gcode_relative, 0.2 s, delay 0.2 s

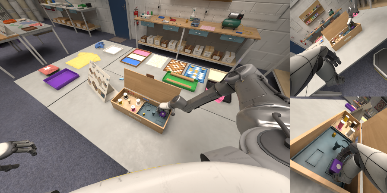R 513 -252 78, -9 -10 -99, 68 72 -14, 44, tips 14 20 134, 26 80 135, 7 80 135, -11 46 60. L 287 485 339, 0 0 -100, -71 71 0, 42, tips 14 -21 134, 25 -80 135, 7 -80 135, -11 -81 131. Base. Head -12 50. Camera 129 -14 833, 62 -13 -77, -20 -98 0

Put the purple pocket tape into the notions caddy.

T1 G91 G1 X0.0 Y0.0 Z0.0 A0.0 B0.0 C0.0 S42.4
T1 M100 (thumb) 3.9 -11.6 2.0
T1 M100 (index) 0.7 5.1 0.8
T1 M100 (middle) 0.3 4.1 1.4
T2 G91 G1 X0.0 Y0.0 Z0.0 A0.0 B0.0 C0.0 S42.4
